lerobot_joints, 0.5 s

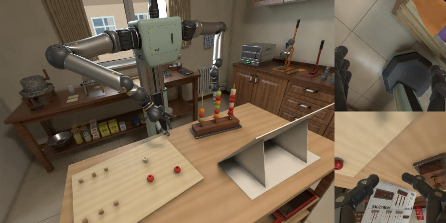R joints 88 72 -122 126 -26 -21 -5, 462 -228 956, 41 36 -84, -66 75 0, 36, tips 0 -28 145, 23 103 129, 0 26 147, -23 98 133. L joints 58 93 -128 122 -12 -30 -146, 207 441 810, 17 2 -99, 49 -87 7, 126, tips 0 76 145, 23 -74 147, 0 -74 147, -23 -74 147. Torso joints 856. Base. Camera 1011 -546 1431, -75 44 -50, 55 83 -9
{"right_j1.pos": 87.8, "right_j2.pos": 71.9, "right_j3.pos": -122.4, "right_j4.pos": 125.8, "right_j5.pos": -25.8, "right_j6.pos": -20.9, "right_j7.pos": -5.2, "right_grip.pos": 29, "right_thumb_x.pos": 0.0, "right_thumb_y.pos": -27.6, "right_thumb_z.pos": 145.4, "right_index_x.pos": 23.0, "right_index_y.pos": 102.5, "right_index_z.pos": 128.9, "right_middle_x.pos": 0.0, "right_middle_y.pos": 26.4, "right_middle_z.pos": 146.8, "right_ring_x.pos": -23.0, "right_ring_y.pos": 97.7, "right_ring_z.pos": 133.5, "left_j1.pos": 58.1, "left_j2.pos": 92.9, "left_j3.pos": -128.2, "left_j4.pos": 121.5, "left_j5.pos": -11.8, "left_j6.pos": -30.0, "left_j7.pos": -146.2, "left_grip.pos": 100, "left_thumb_x.pos": 0.0, "left_thumb_y.pos": 75.7, "left_thumb_z.pos": 144.9, "left_index_x.pos": 23.0, "left_index_y.pos": -74.1, "left_index_z.pos": 146.5, "left_middle_x.pos": 0.0, "left_middle_y.pos": -74.1, "left_middle_z.pos": 146.5, "left_ring_x.pos": -23.0, "left_ring_y.pos": -74.1, "left_ring_z.pos": 146.5, "t1.pos": 856.3, "forward.pos": 0.0, "left.pos": 0.0, "turn_left.pos": 0.0}

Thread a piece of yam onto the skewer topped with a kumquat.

{"right_j1.pos": 84.8, "right_j2.pos": 84.1, "right_j3.pos": -122.0, "right_j4.pos": 115.6, "right_j5.pos": -23.7, "right_j6.pos": -5.5, "right_j7.pos": -20.6, "right_grip.pos": 29, "right_thumb_x.pos": 0.0, "right_thumb_y.pos": -27.4, "right_thumb_z.pos": 145.4, "right_index_x.pos": 23.0, "right_index_y.pos": 102.0, "right_index_z.pos": 129.3, "right_middle_x.pos": 0.0, "right_middle_y.pos": 26.2, "right_middle_z.pos": 146.8, "right_ring_x.pos": -23.0, "right_ring_y.pos": 102.3, "right_ring_z.pos": 128.8, "left_j1.pos": 58.2, "left_j2.pos": 92.9, "left_j3.pos": -128.2, "left_j4.pos": 121.5, "left_j5.pos": -11.9, "left_j6.pos": -30.0, "left_j7.pos": -146.1, "left_grip.pos": 100, "left_thumb_x.pos": 0.0, "left_thumb_y.pos": 75.7, "left_thumb_z.pos": 144.9, "left_index_x.pos": 23.0, "left_index_y.pos": -74.1, "left_index_z.pos": 146.5, "left_middle_x.pos": 0.0, "left_middle_y.pos": -74.1, "left_middle_z.pos": 146.5, "left_ring_x.pos": -23.0, "left_ring_y.pos": -74.1, "left_ring_z.pos": 146.5, "t1.pos": 856.3, "forward.pos": 0.0, "left.pos": -0.1, "turn_left.pos": 0.0}
